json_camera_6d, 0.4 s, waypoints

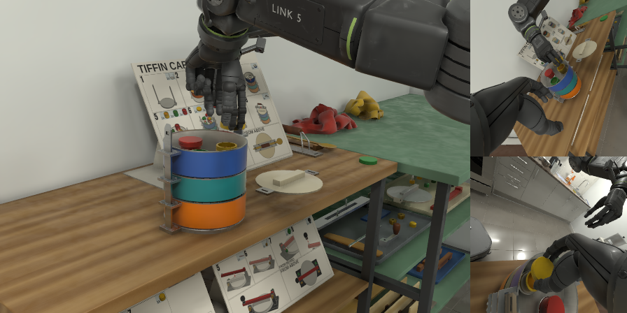R -2 -65 963, -1 96 29, 15 29 -94, 40, tips 12 7 105, 20 59 105, 5 60 105, -9 36 47, -18 35 43. L -21 -63 741, -3 96 29, 29 29 -91, 46, tips 13 -10 105, 20 -69 105, 6 -69 105, -8 -34 56, -18 -33 50. Base. Camera 414, 3 -95 -29
{"right": {"position": [-0.002, -0.065, 0.963], "rotation": [0.989, -0.030, 0.146, 0.148, 0.292, -0.945], "gripper": 0.040, "thumb": [0.012, 0.007, 0.105], "index": [0.020, 0.059, 0.105], "middle": [0.005, 0.060, 0.105], "ring": [-0.009, 0.036, 0.047], "little": [-0.018, 0.035, 0.043]}, "left": {"position": [-0.021, -0.063, 0.741], "rotation": [0.957, -0.055, 0.286, 0.289, 0.287, -0.913], "gripper": 0.046, "thumb": [0.013, -0.010, 0.105], "index": [0.020, -0.069, 0.105], "middle": [0.006, -0.069, 0.105], "ring": [-0.008, -0.034, 0.056], "little": [-0.018, -0.033, 0.050]}, "base": [0.000, 0.000, 0.000]}

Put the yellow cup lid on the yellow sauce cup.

{"right": {"position": [-0.015, -0.044, 0.976], "rotation": [0.989, -0.027, 0.146, 0.147, 0.294, -0.944], "gripper": 0.026, "thumb": [0.013, 0.031, 0.101], "index": [0.019, 0.049, 0.103], "middle": [0.006, 0.049, 0.102], "ring": [-0.009, 0.035, 0.047], "little": [-0.017, 0.034, 0.043]}, "left": {"position": [-0.021, -0.063, 0.742], "rotation": [0.957, -0.056, 0.286, 0.289, 0.287, -0.913], "gripper": 0.046, "thumb": [0.013, -0.009, 0.105], "index": [0.020, -0.069, 0.105], "middle": [0.006, -0.069, 0.105], "ring": [-0.008, -0.034, 0.056], "little": [-0.017, -0.033, 0.050]}, "base": [0.000, -0.001, 0.001]}
